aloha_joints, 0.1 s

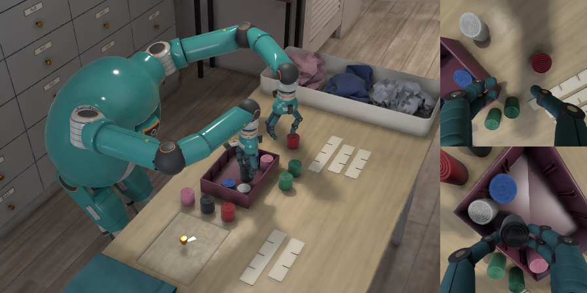R joints 115 40 -70 85 94 -94 -64, 533 -17 79, 0 1 -100, -70 71 1, 38, tips 0 -28 145, 12 30 147, -12 25 147. L joints 123 60 -87 81 -74 88 91, 585 182 108, -2 -1 -100, 72 70 -2, 56, tips 0 37 146, 12 -36 147, -12 -36 146. Torso joints 381. Base. Camera 1045 -1312 1262, -34 71 -62, 91 41 -2
[2.152, 1.053, -1.510, 1.417, -1.292, 1.544, 1.590, 0.44, 0.000, 0.037, 0.146, 0.012, -0.036, 0.147, -0.012, -0.036, 0.146, 2.011, 0.700, -1.229, 1.482, 1.635, -1.645, -1.124, 0.30, 0.000, -0.028, 0.145, 0.012, 0.030, 0.147, -0.012, 0.025, 0.147, 0.381, 0.000, 0.000, 0.000]

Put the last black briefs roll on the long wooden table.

[2.181, 0.956, -1.524, 1.452, -1.265, 1.508, 1.720, 0.45, 0.000, 0.037, 0.146, 0.012, -0.036, 0.147, -0.012, -0.036, 0.147, 2.081, 0.724, -1.201, 1.458, 1.695, -1.709, -1.141, 0.19, 0.000, -0.018, 0.143, 0.012, 0.021, 0.144, -0.012, 0.017, 0.145, 0.379, 0.000, 0.000, 0.000]
